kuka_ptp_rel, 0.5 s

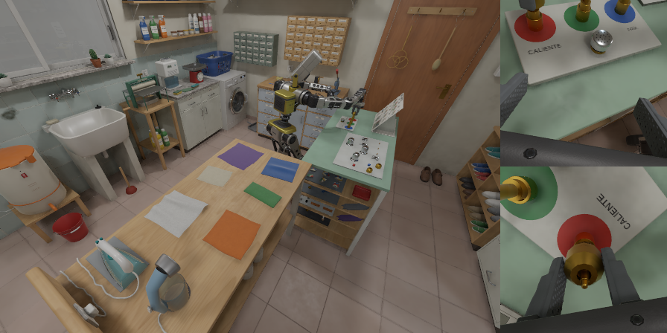R joints 82 33 -71 49 -104 97 -157, 592 -311 934, 0 0 -100, 15 99 0, 37. L joints 84 5 -92 56 -49 54 116, 519 -142 952, -11 -77 -63, -99 14 0, 110. Torso joints 389. Base. Camera -1332 -1322 1797, 44 64 -63, 83 -56 1

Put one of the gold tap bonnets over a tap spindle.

R: PTP_REL {A1 -1.36, A2 -0.88, A3 -0.40, A4 -2.01, A5 -0.30, A6 -1.97, A7 -1.04}
R: GRIP(31.5)
L: PTP_REL {A1 -0.13, A2 -0.44, A3 0.08, A4 -0.90, A5 0.12, A6 0.38, A7 -0.34}
